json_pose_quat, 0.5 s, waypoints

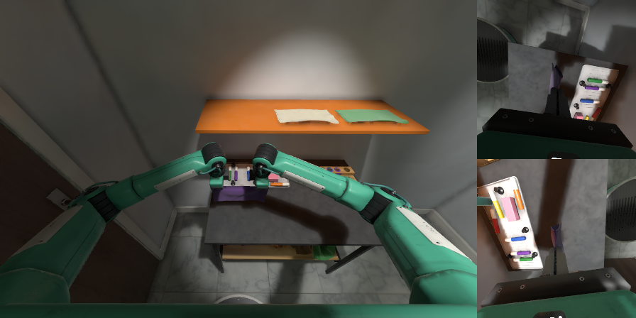R 563 -86 210, 17 0 -99, -99 0 -17, 2. L 564 82 210, 16 0 -99, 99 0 16, 2. Base. Head 0 43. Camera 139 0 771, 73 0 -68, 0 -100 0
{"right": {"position": [0.563, -0.086, 0.210], "rotation": [0.062, -0.704, 0.705, -0.060], "gripper": 0.002}, "left": {"position": [0.564, 0.082, 0.210], "rotation": [0.057, 0.704, 0.706, 0.057], "gripper": 0.002}, "base": [0.000, 0.000, 0.000], "head": [0.002, 0.749]}

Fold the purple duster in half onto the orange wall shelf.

{"right": {"position": [0.567, -0.085, 0.309], "rotation": [0.142, -0.692, 0.693, -0.143], "gripper": 0.003}, "left": {"position": [0.569, 0.084, 0.311], "rotation": [0.141, 0.692, 0.694, 0.137], "gripper": 0.000}, "head": [0.005, 0.749]}
